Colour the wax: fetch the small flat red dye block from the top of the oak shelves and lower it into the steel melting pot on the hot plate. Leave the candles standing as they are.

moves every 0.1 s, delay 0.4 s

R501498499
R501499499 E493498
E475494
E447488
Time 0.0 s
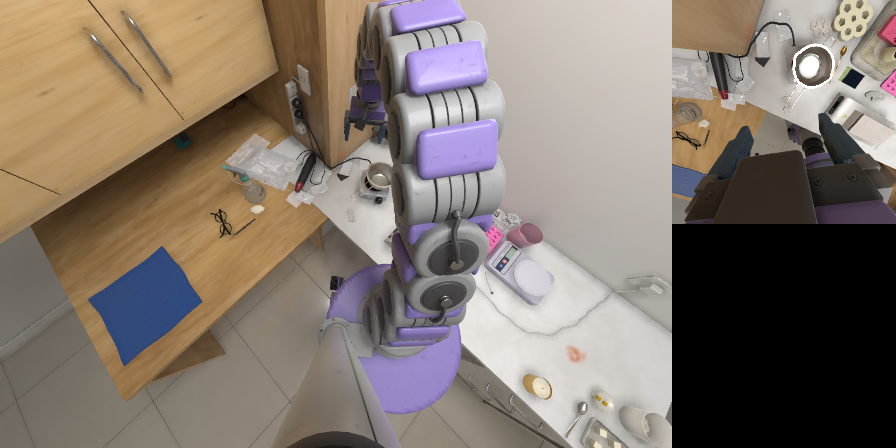C569 R522642378500600501599500488094e526546329 E507569

E417481
E389474
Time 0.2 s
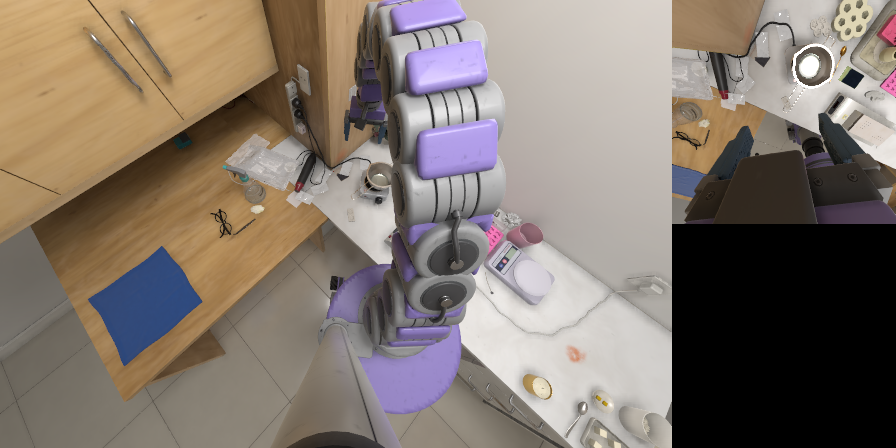C569 R521642378500600500599500489094e525546329 E507568

E366468
E349464
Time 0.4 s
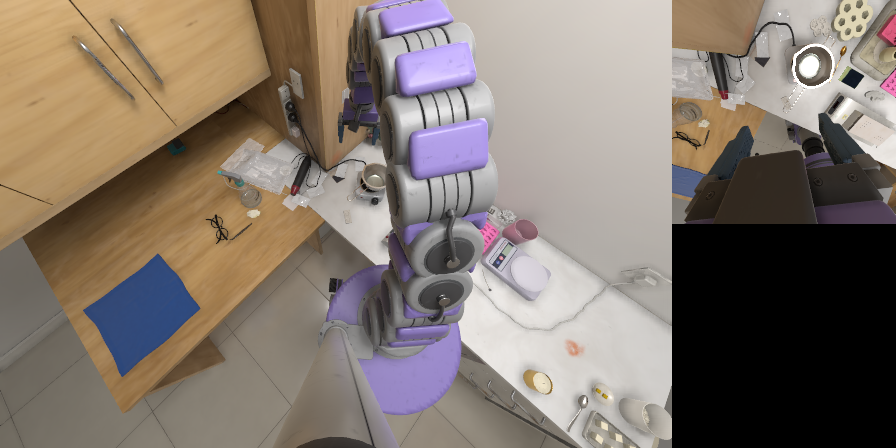C568 R509642378500600500600500498094e517546330 E502567

E340462
E338461
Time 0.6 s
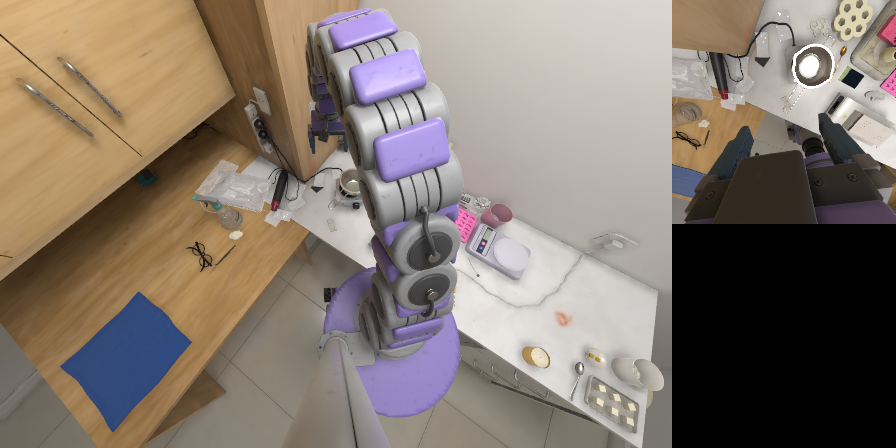C565 R477643376500600500598500519094e495547330 E489564

E344463
E358466
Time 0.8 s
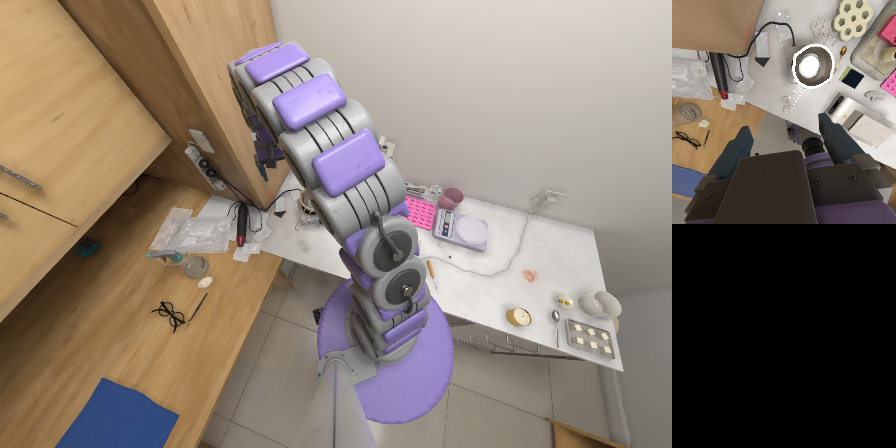C561 R433645359500600500587500549094e465548322 E471560

E378471
E404477
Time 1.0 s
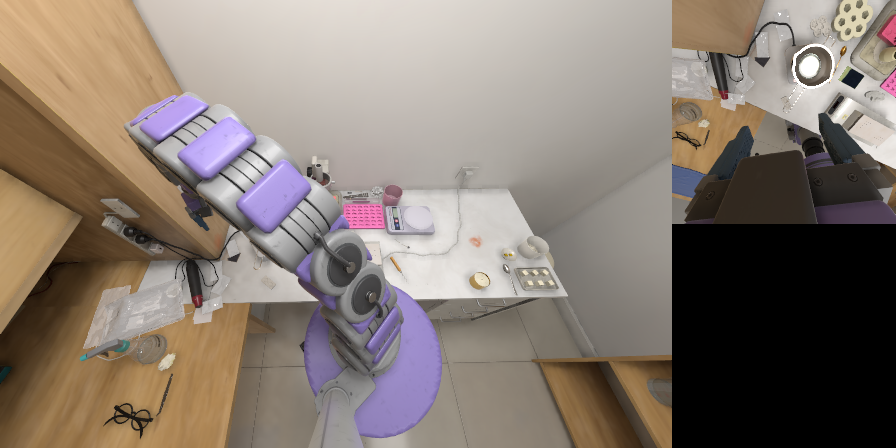C556 R392647326500600500564500577094e435550302 E451555

E436485
hold
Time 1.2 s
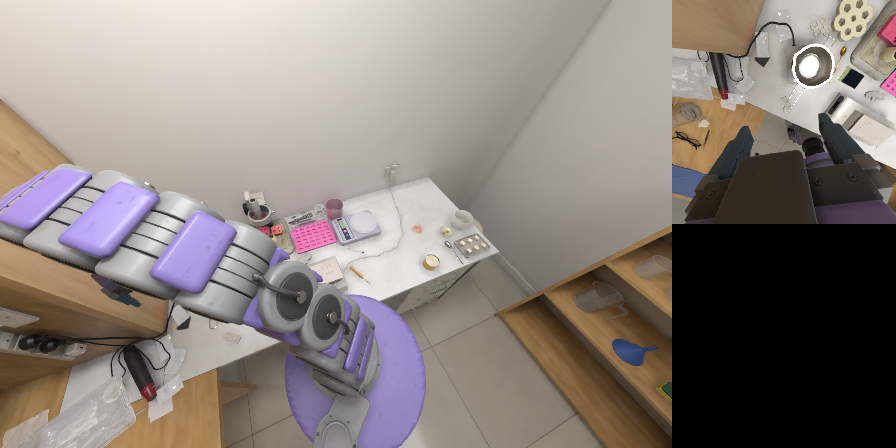C551 R367648285500600500536500593094e415552276 E432551

hold
hold
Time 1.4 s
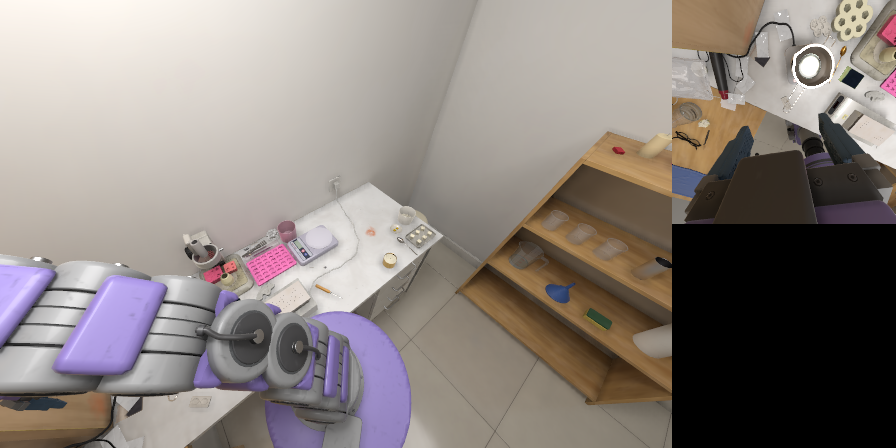C548 R359649258500600500518500598094e408553258 E421548

hold
hold
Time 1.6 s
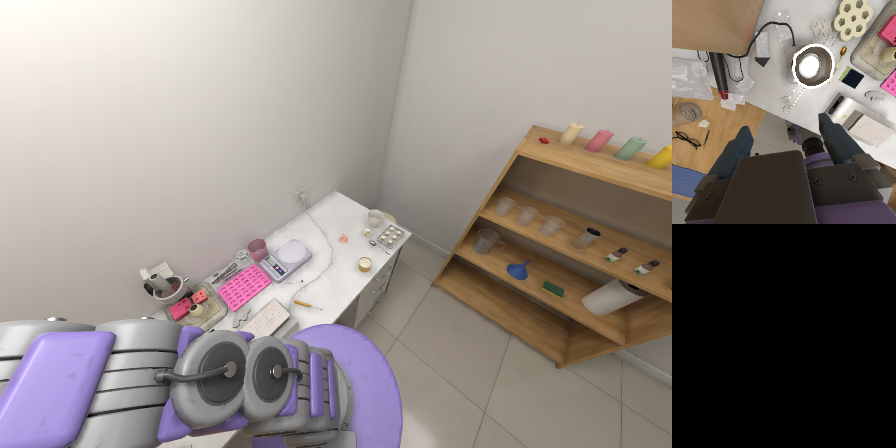C546 R356650235500600500503500600094e404554243 E412546

hold
hold
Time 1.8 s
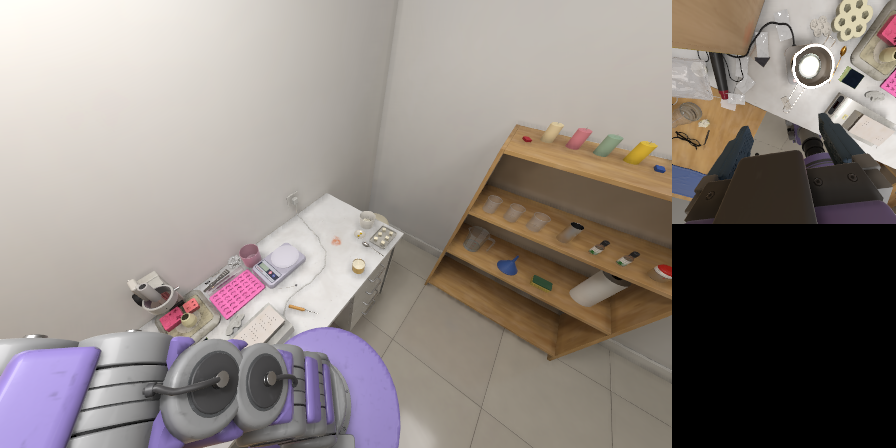C546 R356650233500600500501500600094e404554242 E411546

R501497501
R502493501e499495500
R502487501e499489500
R501481501e498483500
R501476501e499479500
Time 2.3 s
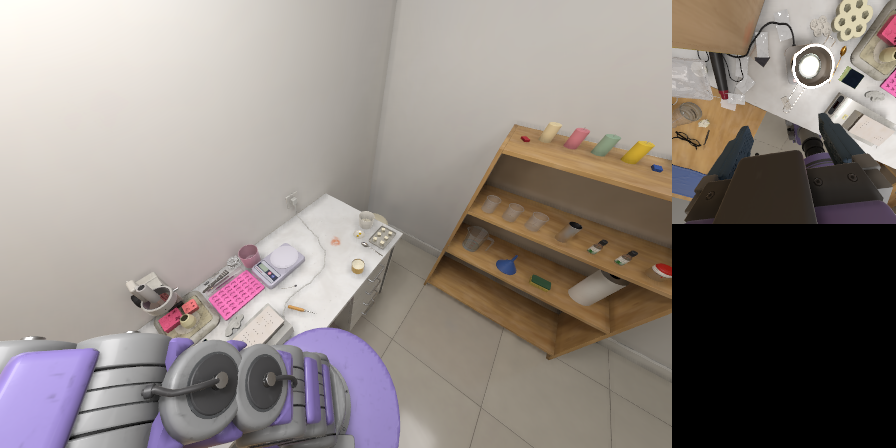C546 R356650233500600500501500600094e404554242 E411546

R501471501e500476500
R501472502e500478500
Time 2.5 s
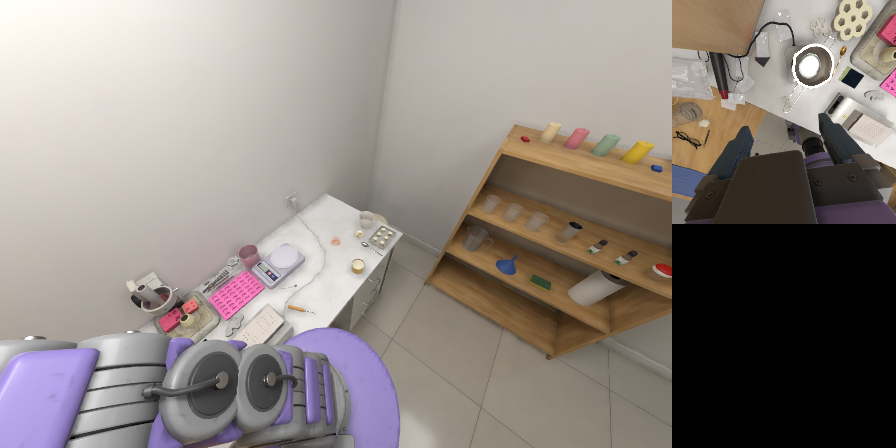C546 R356650233500600500501500600094e404553242 E411546

R501478502e499481500
R501480501e498482500
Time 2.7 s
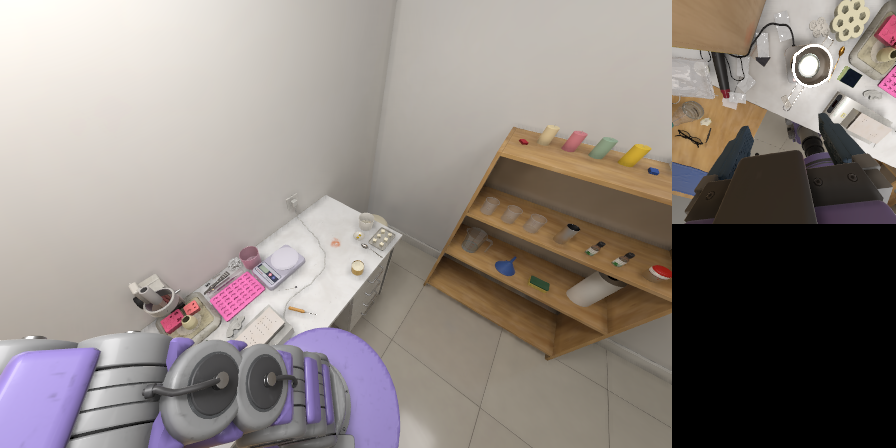C546 R356650233500600500501500600094e404552242 E411546

R501478500e498481500
R501478501e499481500
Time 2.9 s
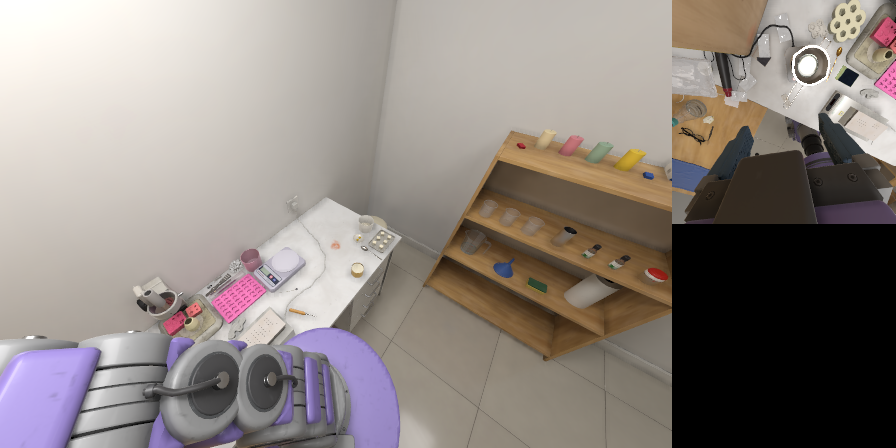C546 R356648233499600500501500600094e405552242 E411546

R501479502e498481499
R501478502e498480500
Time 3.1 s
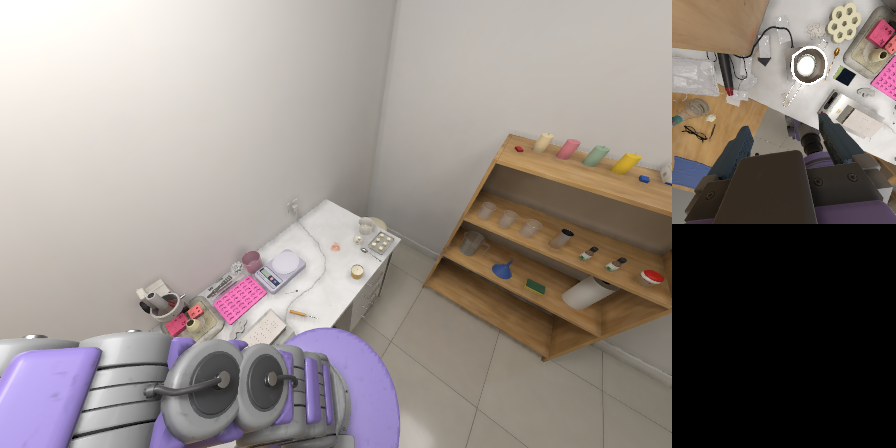C546 R356648233500600500501500600094e405552242 E411546

R501478501e498480500
R502477501e499480499
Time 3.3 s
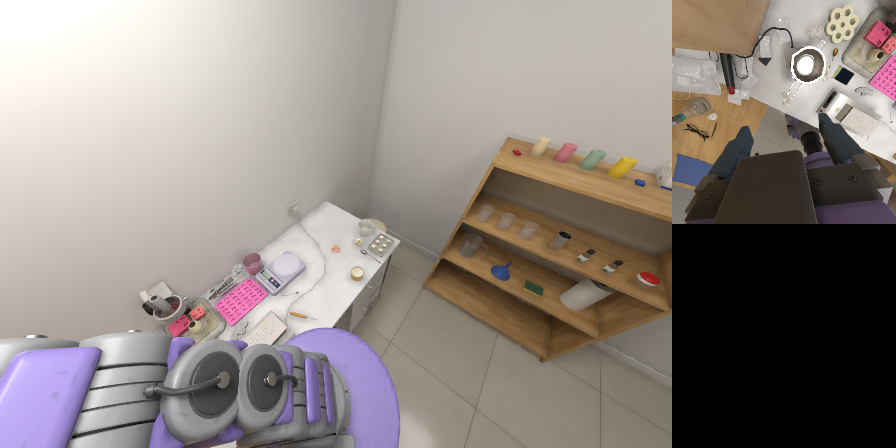C546 R356648233500600500501500600094e405553242 E411546

R502478501e499481499
R501481501e498482500
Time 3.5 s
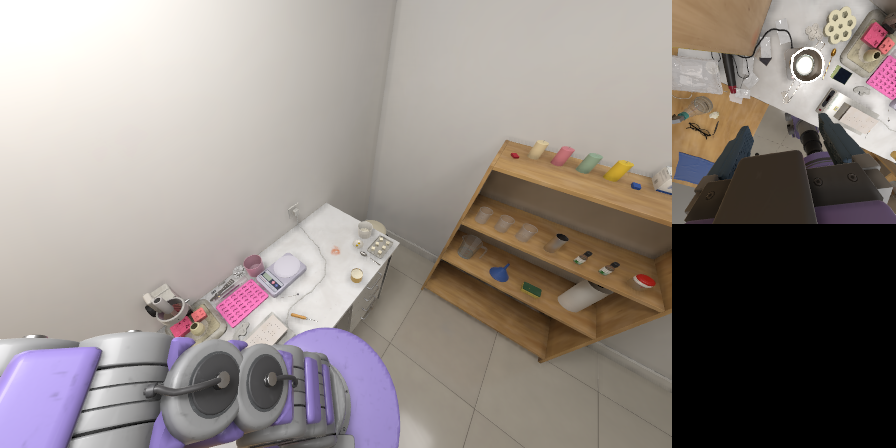C546 R356648233500600500501500600094e405553242 E411546

R501486501e496485500
R501492501
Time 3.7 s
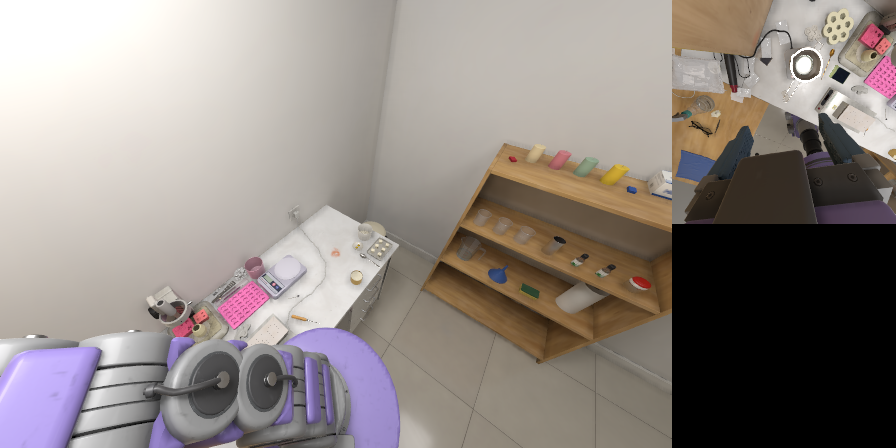C546 R356649233500600500501500600094e405552242 E411546

hold
hold
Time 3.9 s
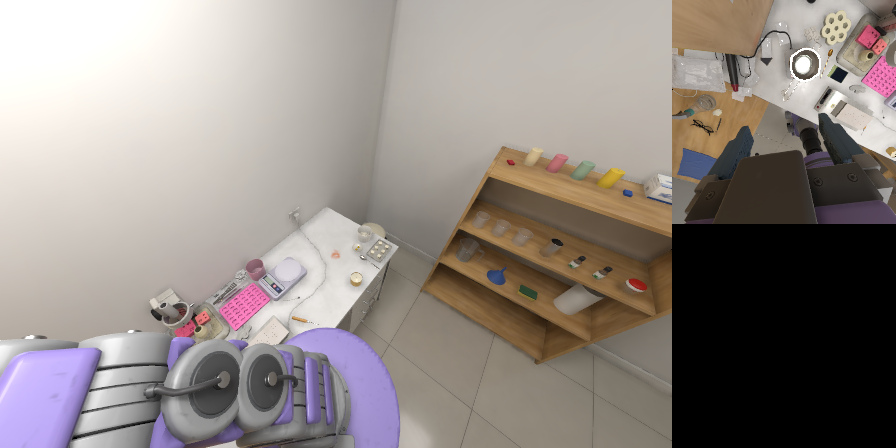C546 R356648233499600500501500600094e405552242 E411546

hold
hold
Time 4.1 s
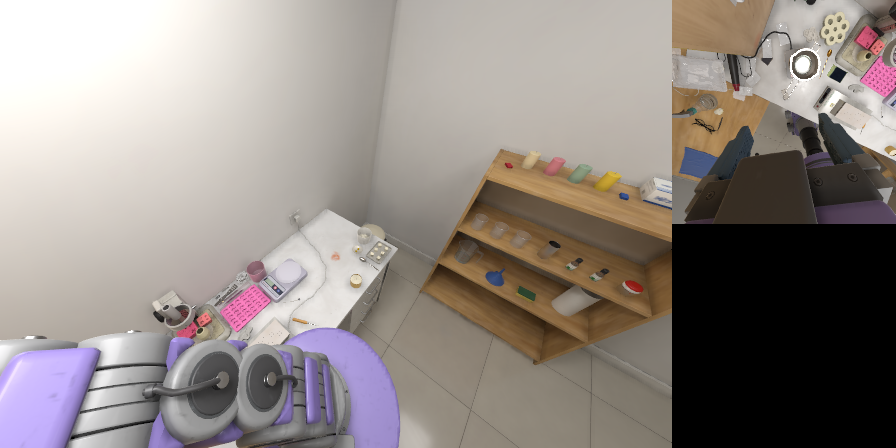C546 R356650233499600500501500600094e404554242 E411546

hold
B497498498
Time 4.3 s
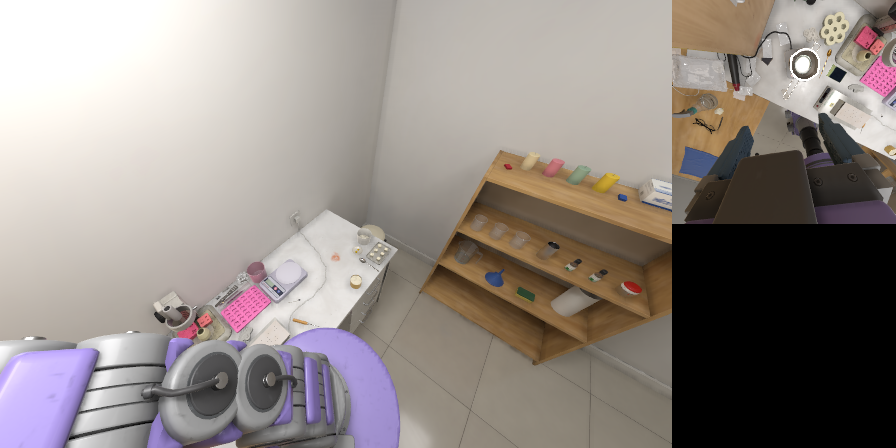C546 R356650233500600500501500600094e404554242 E411546

B491495492
B483491485
B475486478
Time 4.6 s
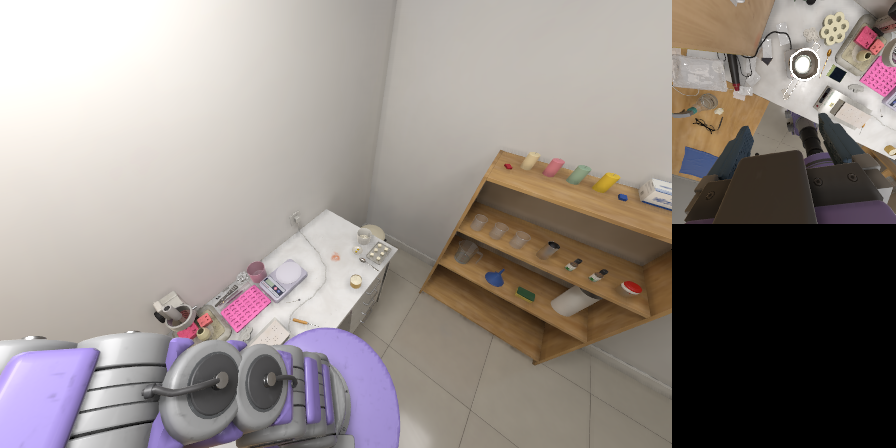C546 R356650233500600500501500600094e404554242 E411546

B467481472
B460478466
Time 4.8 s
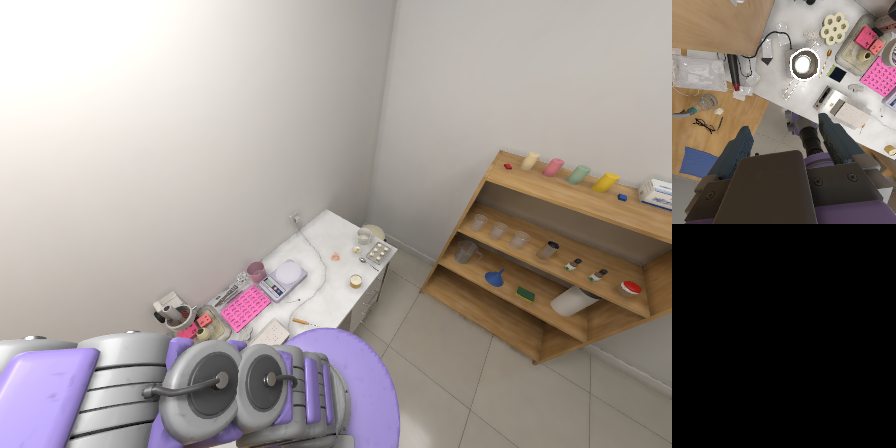C546 R356650233500600500501500600094e405554243 E411546

B454476460
B448474455
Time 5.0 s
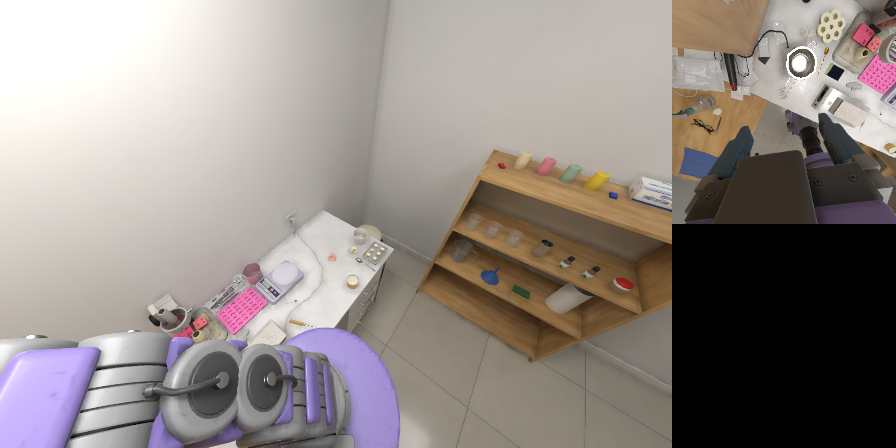C546 R357650234500600500501500600094e407553247 E411546

B444472452
B442470450
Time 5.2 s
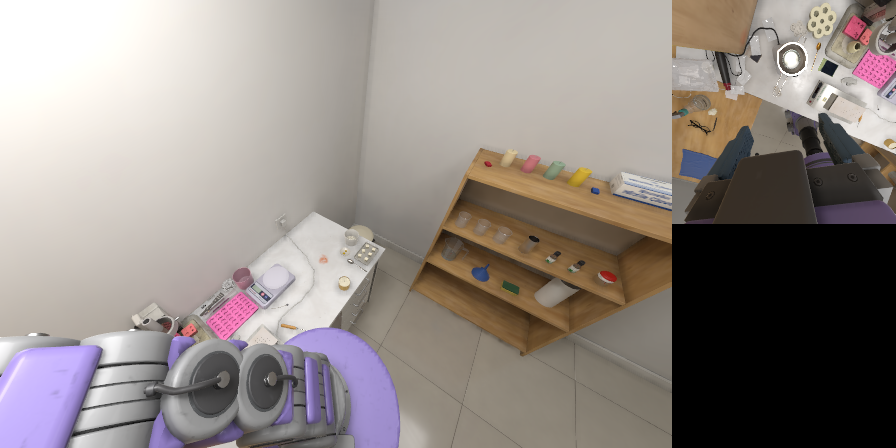C546 R357650235500600500501500600094e407553248 E411546

B439469448
B438469448
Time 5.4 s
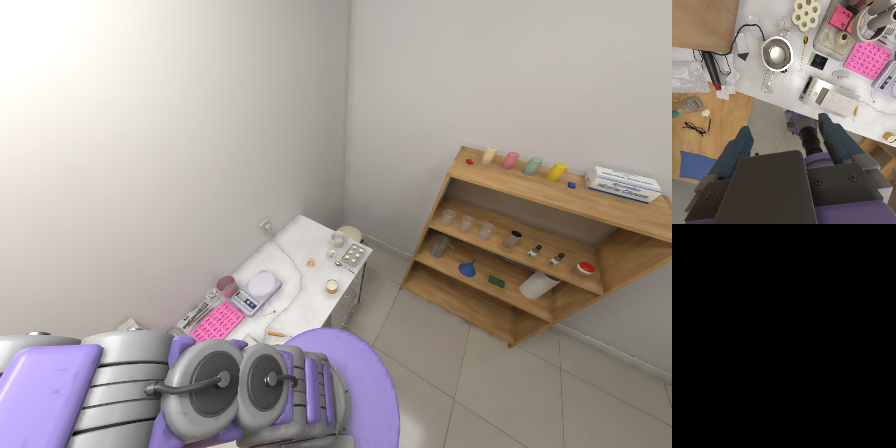C546 R357650235500600500501500600094e408553247 E411546

B439469448
B441470449
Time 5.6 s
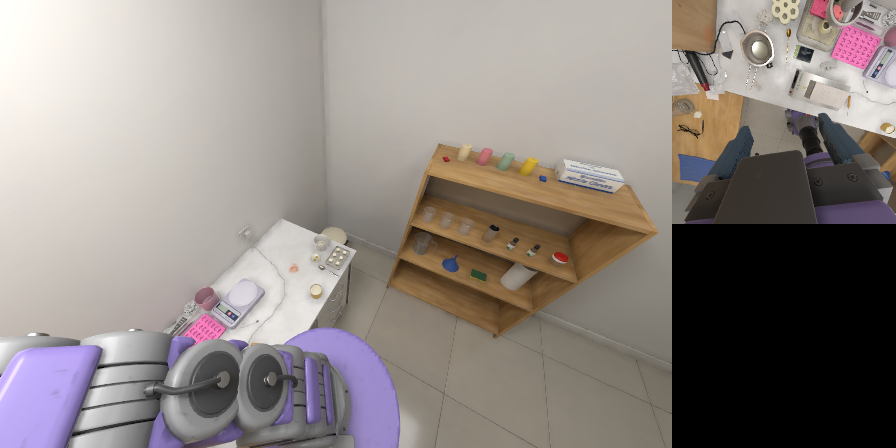C546 R356650234500600500501500600094e407553246 E411546

B445472453
B449473456
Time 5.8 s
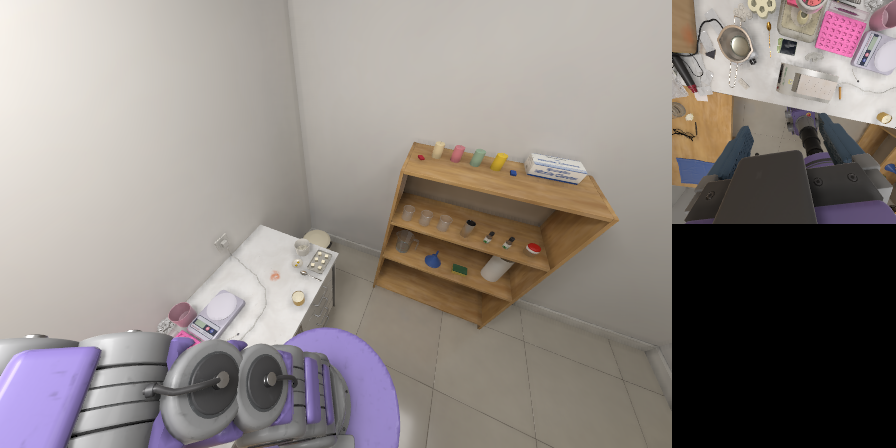C546 R357650233500600500501500600094e405553242 E411546

B454476460
B460479466
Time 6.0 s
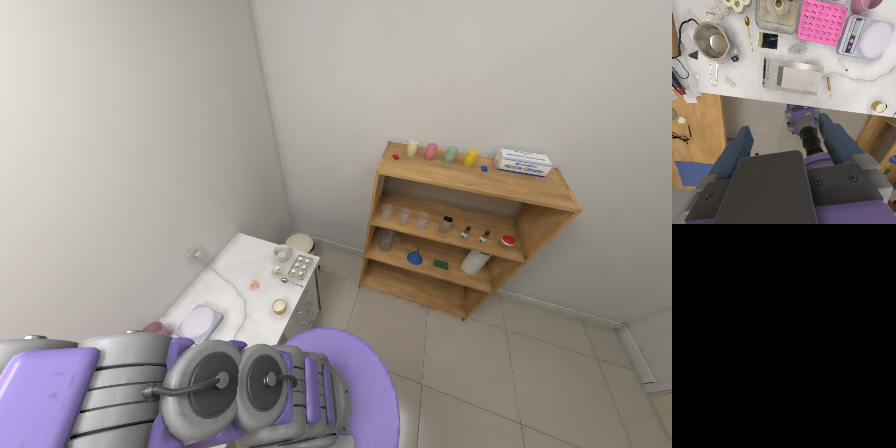C546 R356650233500600500501500600094e407554245 E411546

B467482472
B475486478
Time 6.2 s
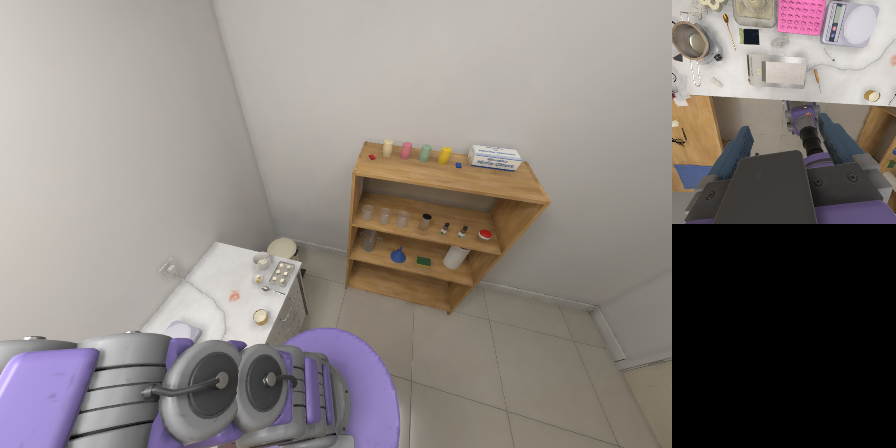C546 R356650233500600499501501600094e406554244 E411546

B483491485
B491495492
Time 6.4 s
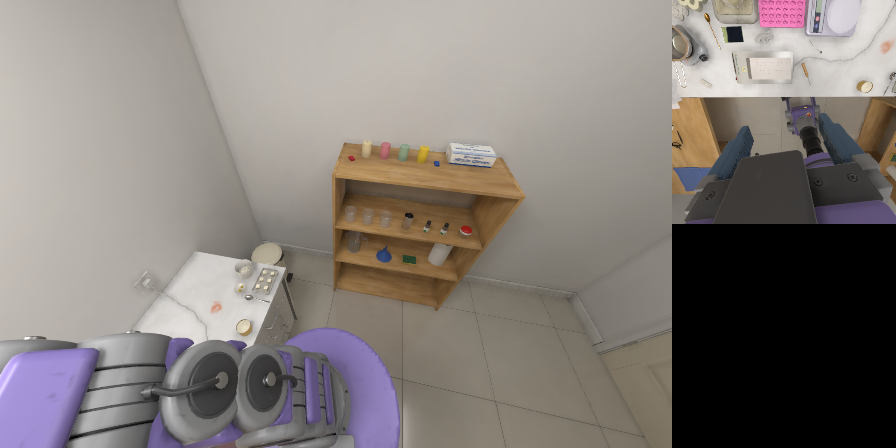C546 R356650232500600499501501600094e405554242 E411546

B498497496
B502492493
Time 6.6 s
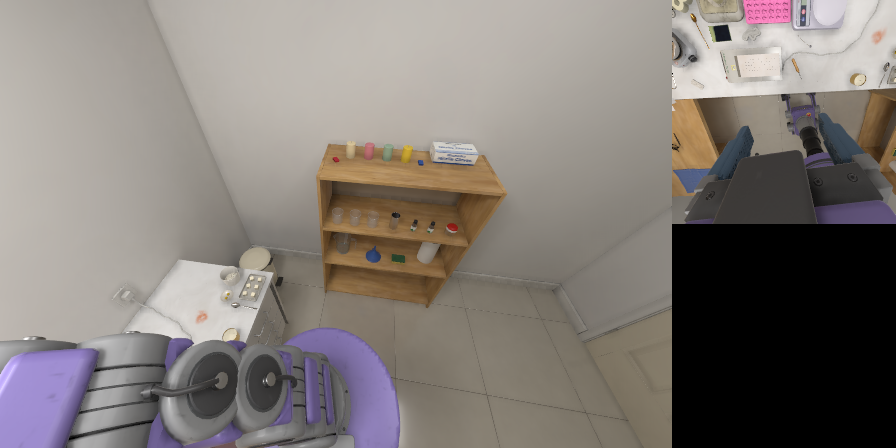C546 R356650232499600499501501600094e404554241 E411546

B505483486
B508473479
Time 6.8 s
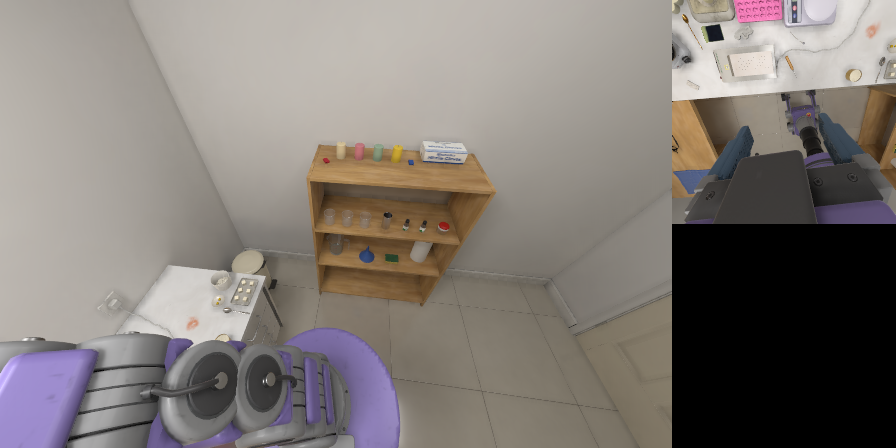C546 R356650232500600499501501600094e404554240 E411546

B509464472
B510456465
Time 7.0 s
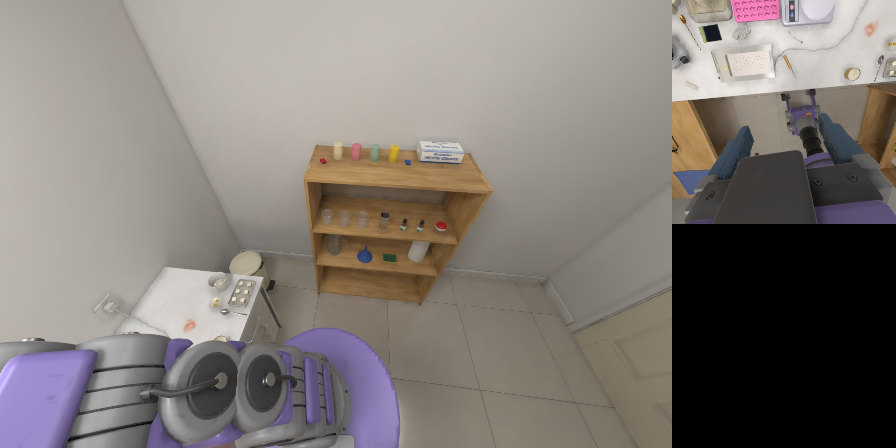C546 R356650232500600500501500600094e403554242 E411546

B512450459
B514445454
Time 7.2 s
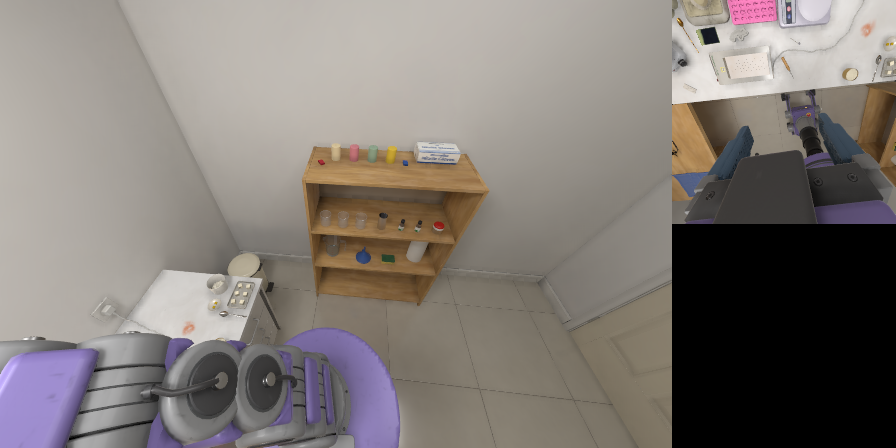C546 R356650234500600501501499600094e404554245 E411546

B514441451
B514437449
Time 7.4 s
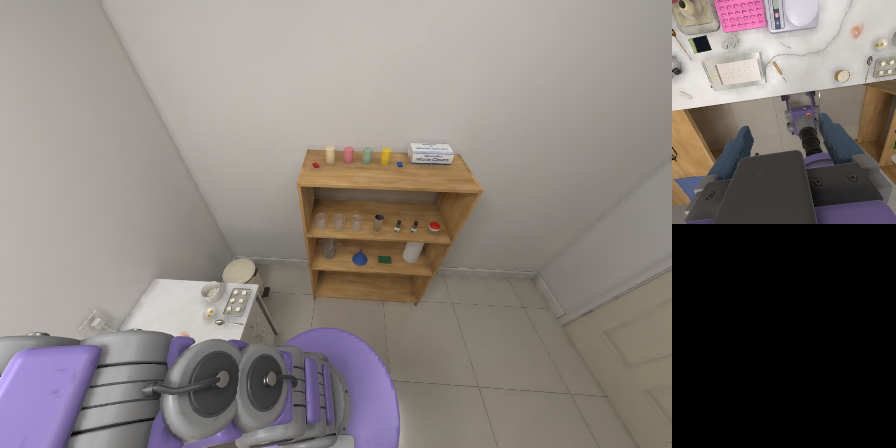C546 R356650236499600500501500600094e404553248 E411546

B515434446
B515434445
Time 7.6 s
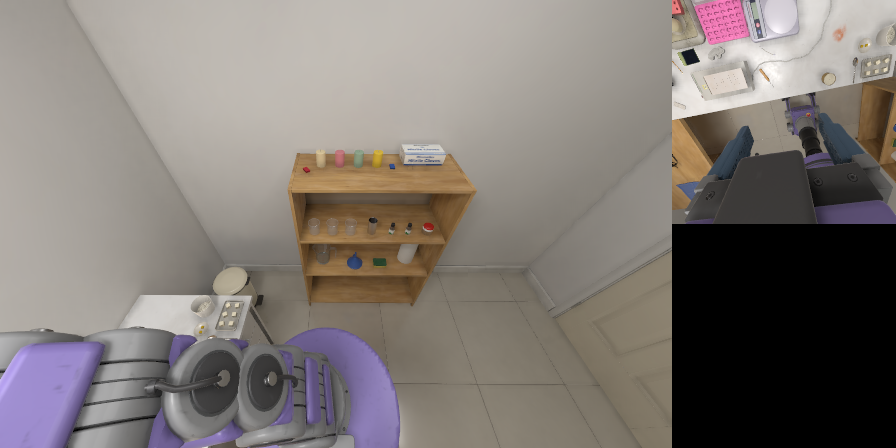C546 R356650237499600500501500600094e404553248 E411546

B515433445
B515435446
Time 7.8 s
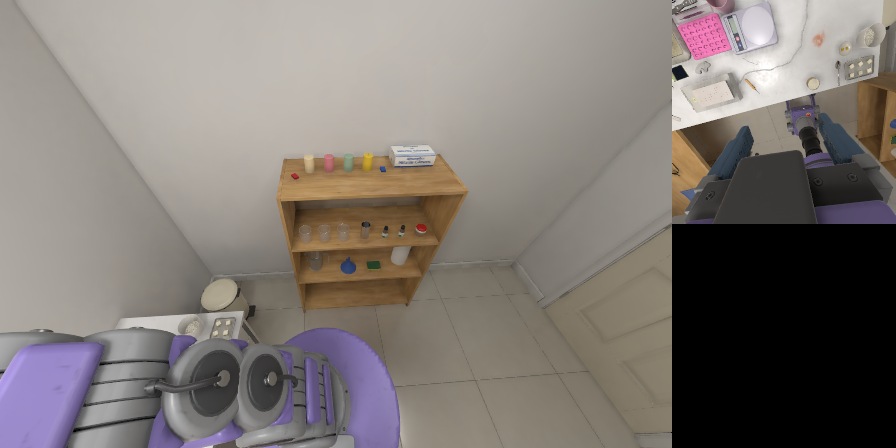C546 R356650236500600500501500600094e405553246 E411546

B514438449
B513443453
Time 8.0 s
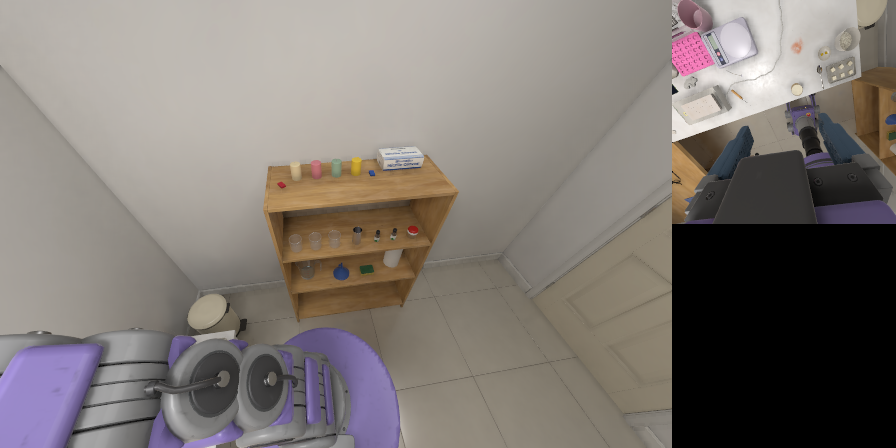C546 R356650235500600500501500600094e405553245 E411546

B512448457
B511455463
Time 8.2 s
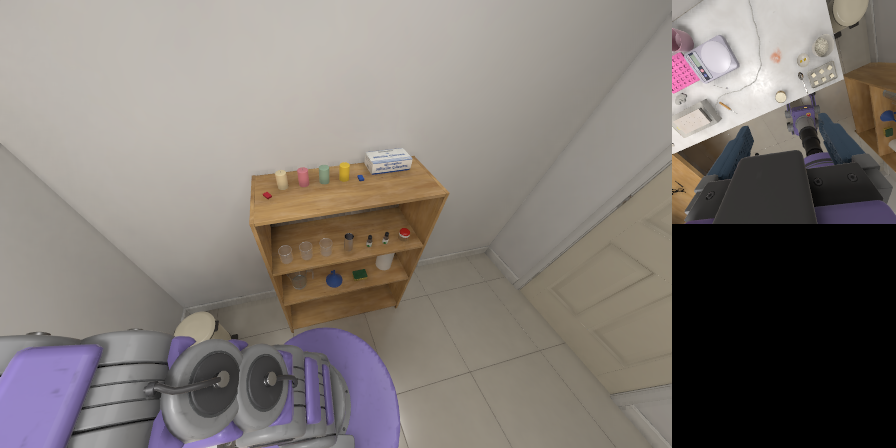C546 R356650235500600500501500600094e405553244 E411546

B509462469
B508470475
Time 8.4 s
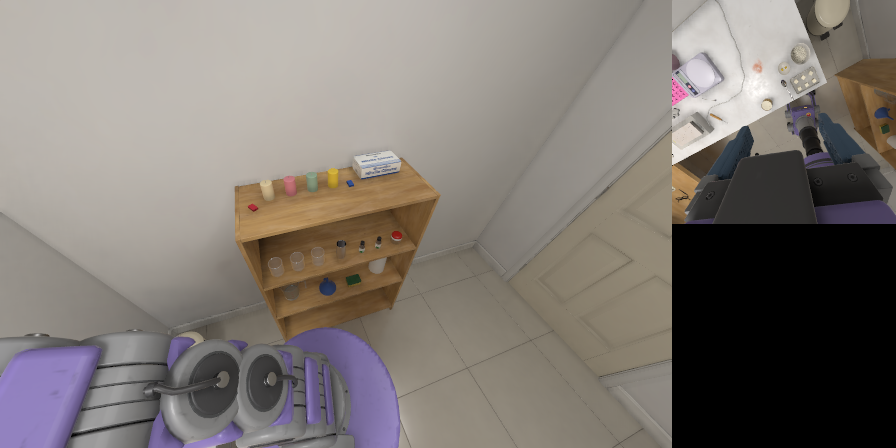C546 R357650233500600499501501600094e404553246 E411546

B506479482
B503488490
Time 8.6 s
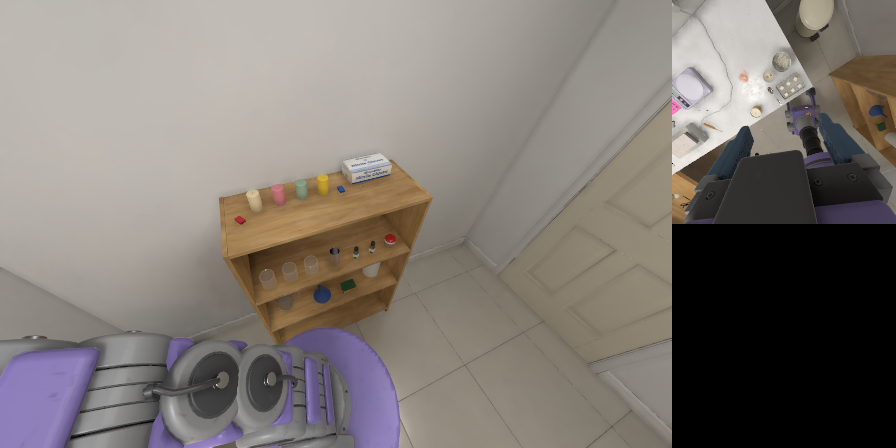C546 R356650232500600499501501600094e405553240 E411546

hold
hold
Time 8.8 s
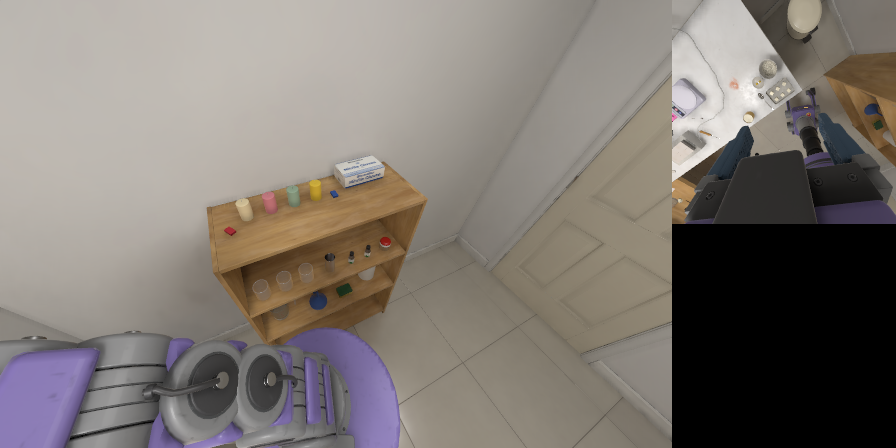C546 R356650232500600499501501600094e404554241 E411546

hold
hold
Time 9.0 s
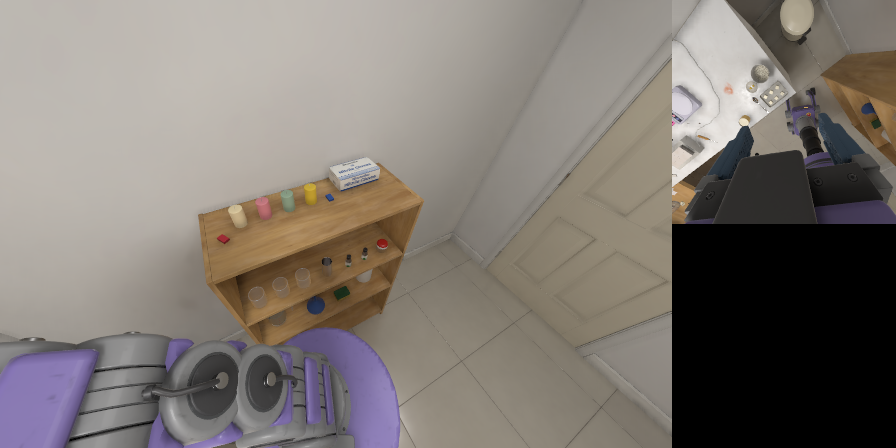C547 R356650231500600499501501600094e405554238 E411546

hold
hold
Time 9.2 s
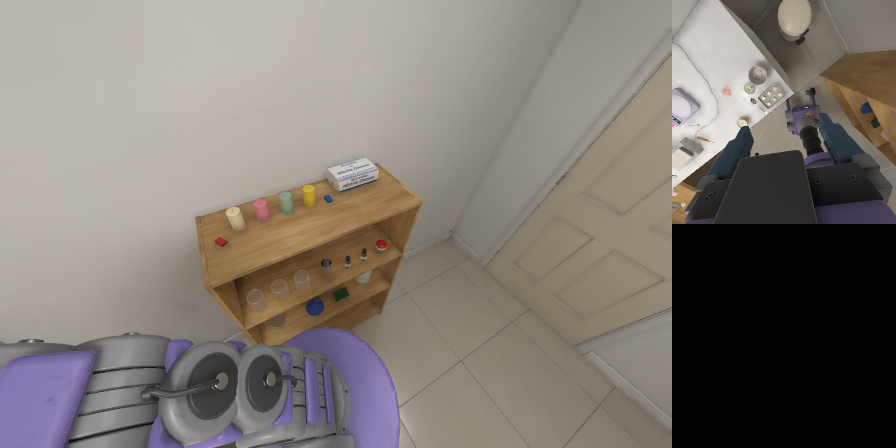C547 R356650231500600499501501600094e404554238 E411546

hold
hold
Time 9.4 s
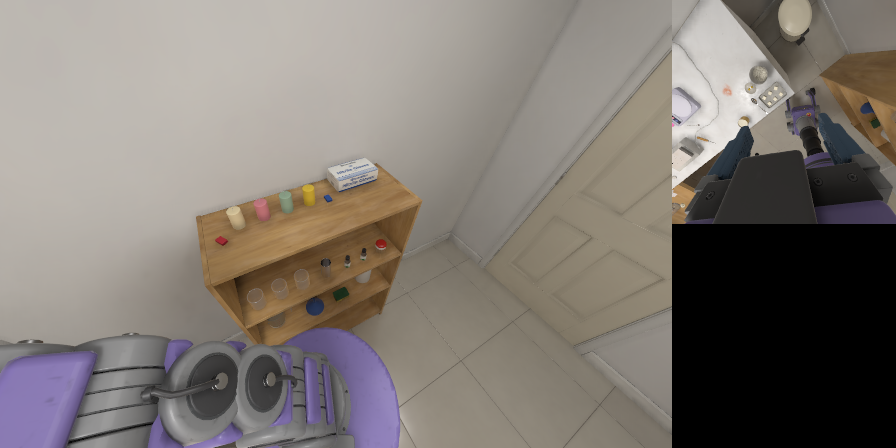C546 R356650232500600500501500600094e404554240 E411546

hold
hold
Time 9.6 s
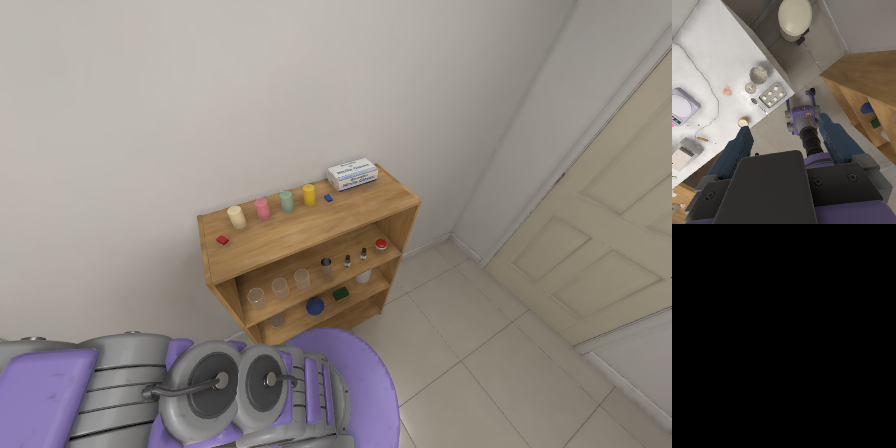C546 R356650233500600500501500600094e404554242 E411546

R503497511500501500460
R505496521500502500460
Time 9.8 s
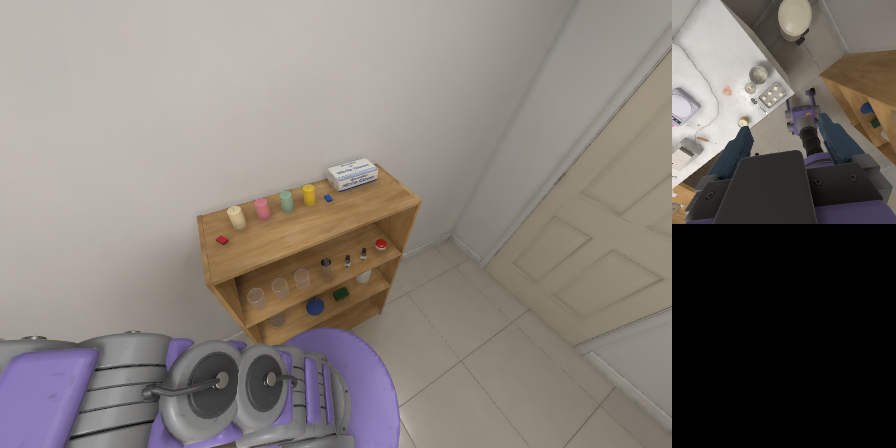C546 R356650233500600500501500600094e404554242 E411546

R507494531500503500460
R508492538500503500467
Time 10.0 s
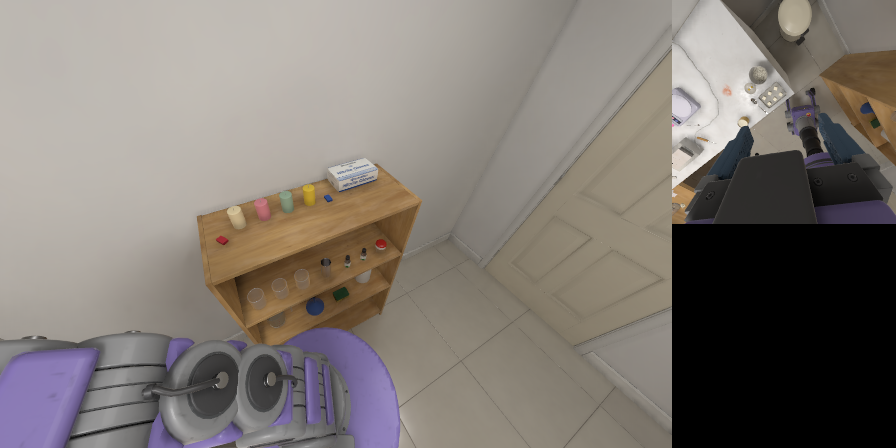C546 R356650233500600500501500600094e404554242 E411546

R510491545500504500500
R512490551500505500500
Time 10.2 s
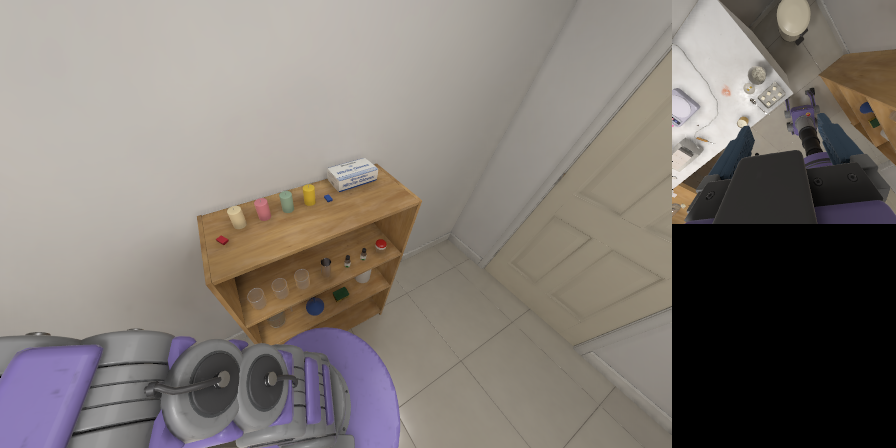C546 R357650236500600500502500600087e405553243 E411546

R514490553500505500500
R516491554500505499500
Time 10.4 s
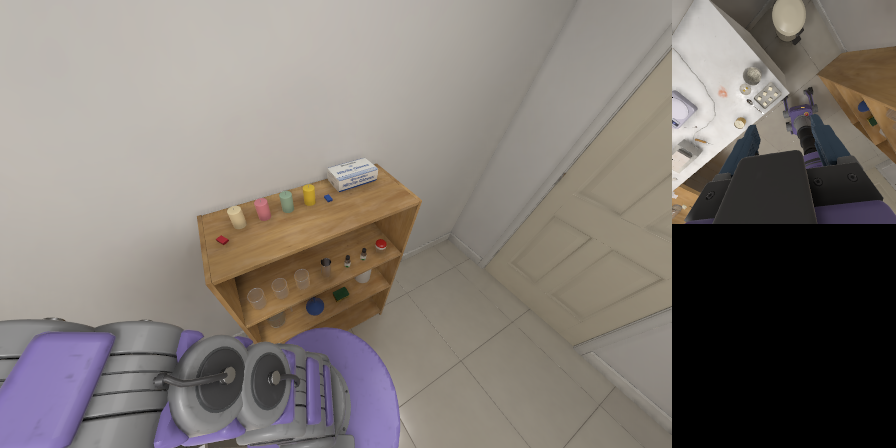C546 R358648245500600500505500600065e406551251 E411546

R517491554501506499500
R517491554501506500500
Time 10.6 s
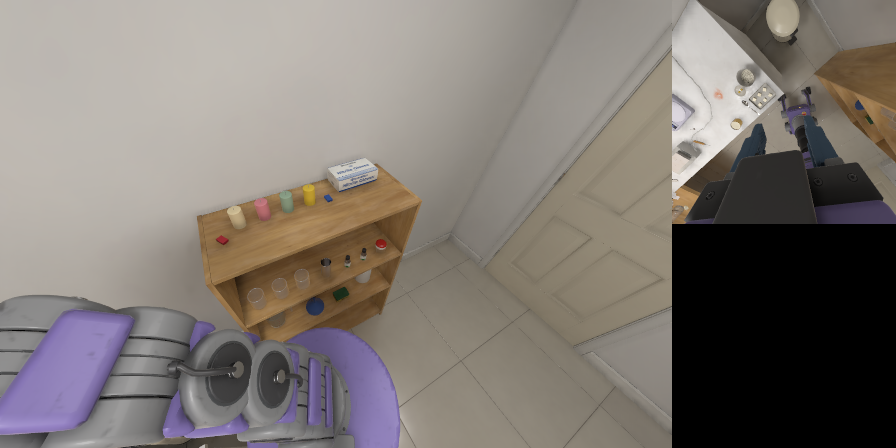C546 R360647253499600500508500600051e407550254 E411546

R517491553500506500500
R518492552500506499500
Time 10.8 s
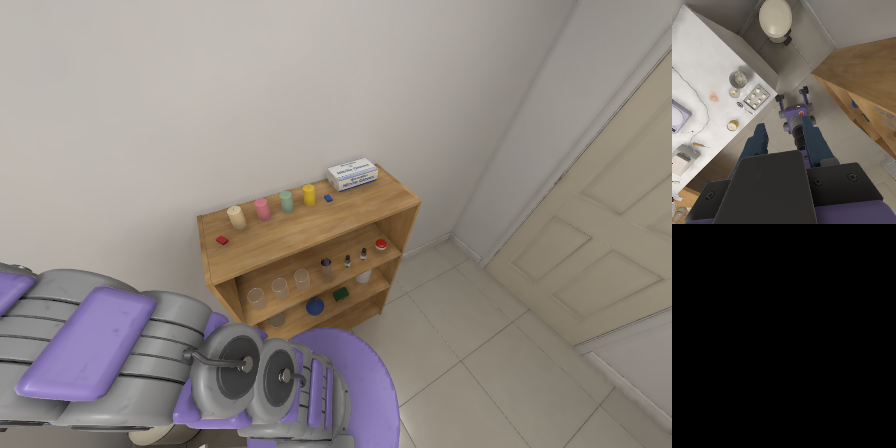C546 R363645265499600499512501599050e410548262 E411546

R518492552501506499500
R518492552501506500500
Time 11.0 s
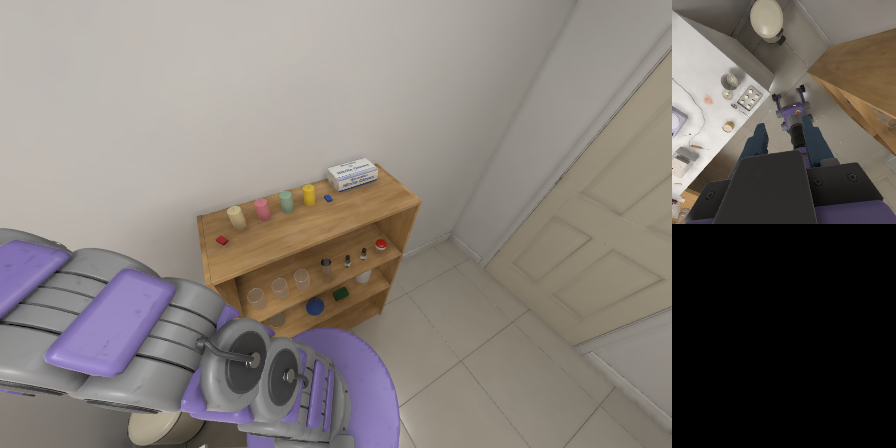C546 R366644276499600500516501599050e413546270 E411546

R519493553501506500500
R519493553501506500500
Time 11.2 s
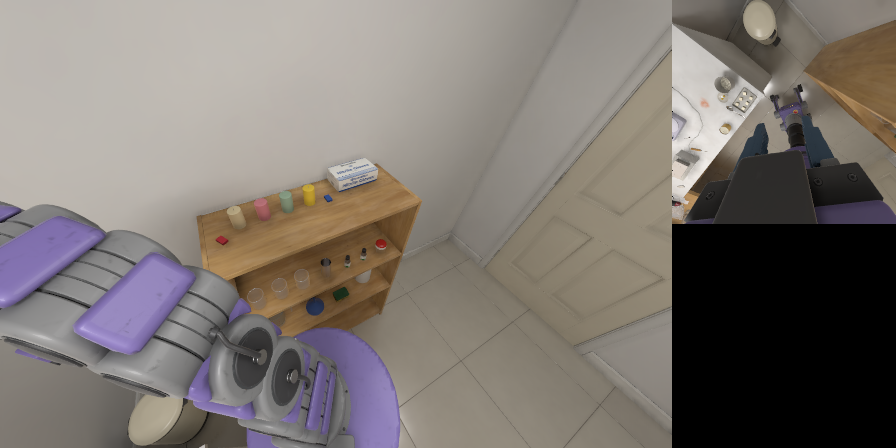C546 R370642290499600499522501598050e418544282 E411546

R518493552501506500500
R518494552500506499500
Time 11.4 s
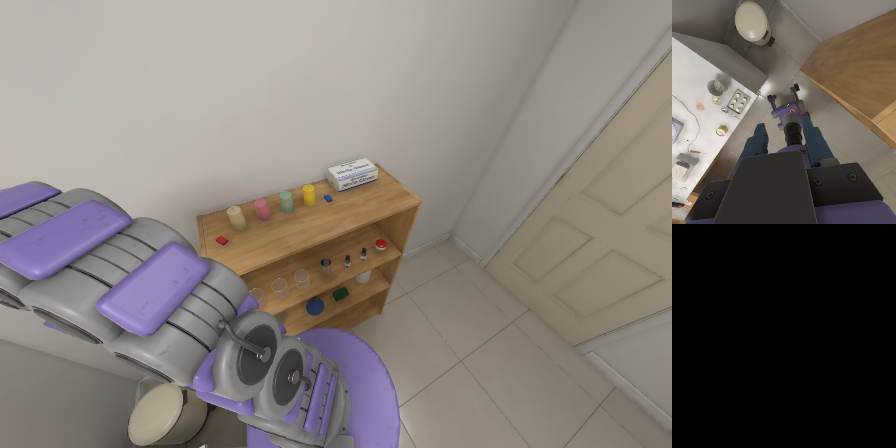C546 R374640302499600499526501597050e421543289 E411546

R519496551500505499500
R519497551501505500500
